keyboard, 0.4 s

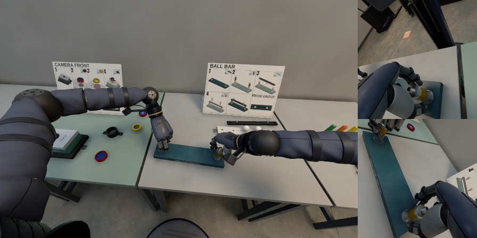R 173 491 283, 1 100 0, -51 0 86, 32, tips 15 23 124, 24 70 125, 6 70 125, -10 41 62, -22 39 57. L -83 491 324, -1 100 0, -47 0 88, 33, tips 14 -22 124, 24 -70 125, 7 -70 126, -10 -39 62, -22 -40 56. Camera 556, 0 71 70, 100 0 0

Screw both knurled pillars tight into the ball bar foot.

R> d1 r1 q24 ring 0 0 3 little 0 0 1 L> q24 x1 ring 0 -1 2 little 0 0 2
